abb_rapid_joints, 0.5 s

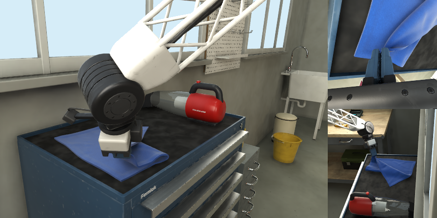R joints -46 3 20 108 -35 60 30, 565 421 1018, 30 -40 -86, 51 -70 50, 3. Camera 191 769 1267, 58 -77 -28, -79 -61 3
MoveAbsJ [-45.5,2.6,20.4,107.8,-35.2,59.6,30.1], vmax, fine, tool0;
g_MoveTo 2.9;

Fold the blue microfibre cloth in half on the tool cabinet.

MoveAbsJ [-47.3,2.1,21.7,109.4,-35.6,58.5,33.1], vmax, fine, tool0;
g_MoveTo 24.9;
